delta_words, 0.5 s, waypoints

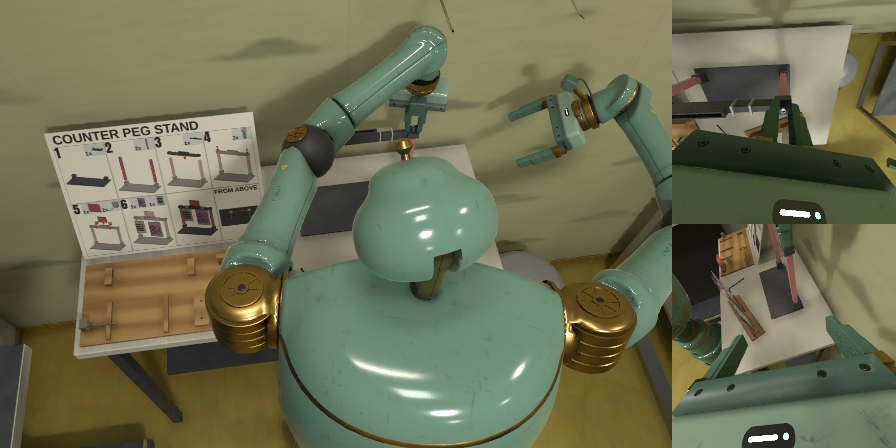R 375 1002 799, -82 57 0, 1 0 100, 110. L 160 1001 836, 1 100 -1, 99 -1 -14, 14. Base. Camera 1232, 0 86 51, 100 0 0

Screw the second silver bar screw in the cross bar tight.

R right 0 L up 1 ccw 35 B500500500
